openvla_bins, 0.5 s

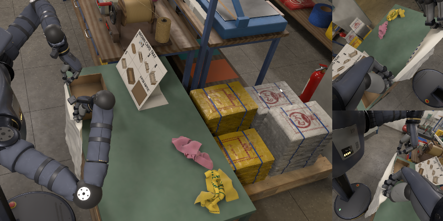R -342 30 1320, -42 71 56, -36 -70 62, 0, tips 14 41 125, 23 55 126, 6 57 125, -10 43 56, -22 42 51. L -423 -127 1460, -42 71 56, -90 -24 -38, 0, tips 15 -41 123, 25 -50 126, 5 -42 122, -10 -43 56, -22 -41 51. Base. Camera 2270, 11 -69 -72

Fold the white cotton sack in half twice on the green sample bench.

125 147 149 128 128 128 0 128 128 128 128 128 128 128 128 128 128 128 128 128 128 128 125 147 148 128 128 128 0 128 128 128 128 128 128 128 128 128 128 128 128 128 128 128 128 128 128
